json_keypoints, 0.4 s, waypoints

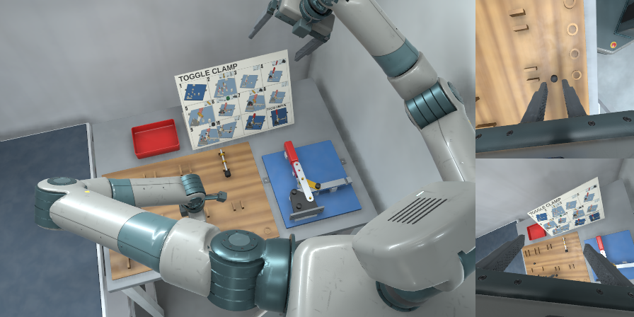R 682 221 557, 23 43 -87, -2 -89 -45, 128. L 348 411 67, 0 0 -100, -93 -37 0, 32. Camera -100 211 1292, 50 8 -86, 13 -99 -1
{"right": {"points": [654.3, 169.8, 661.8, 684.1, 287.5, 590.2, 680.7, 155.1, 524.1]}, "left": {"points": [347.9, 411.2, 186.9, 323.8, 401.8, 66.9, 372.0, 421.1, 66.9]}}

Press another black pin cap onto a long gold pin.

{"right": {"points": [654.5, 169.6, 661.9, 684.3, 287.3, 590.2, 680.9, 154.9, 524.1]}, "left": {"points": [349.3, 411.4, 136.6, 325.2, 401.8, 16.6, 373.4, 421.2, 16.6]}}
